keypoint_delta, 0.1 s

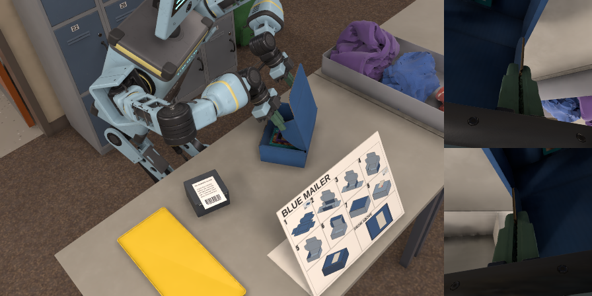R 109 1012 1070, 53 83 -20, 41 -4 91, 2. L 175 1011 1274, 55 82 -15, 24 2 97, 2. Base. Camera 1188, -7 72 70, 100 9 0

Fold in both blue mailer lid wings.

R472530507529478496524478488 L473530512525476484527476493
